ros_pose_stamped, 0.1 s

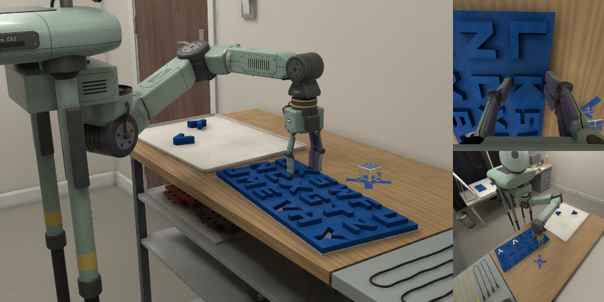R 648 -223 37, 0 0 -100, 100 -10 0, 60. Base. Camera -225 -1324 517, 49 82 -30, 86 -52 -2
pose: {position: {x: 0.6483, y: -0.2234, z: 0.0367}, orientation: {x: 0.740, y: 0.672, z: 0.001, w: 0.001}}
gripper: {position: 0.0597}
base: {forward: 0.0000, left: 0.0000, turn_left: 0.000}

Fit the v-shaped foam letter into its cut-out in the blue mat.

pose: {position: {x: 0.6483, y: -0.2234, z: 0.0437}, orientation: {x: 0.740, y: 0.673, z: 0.001, w: 0.000}}
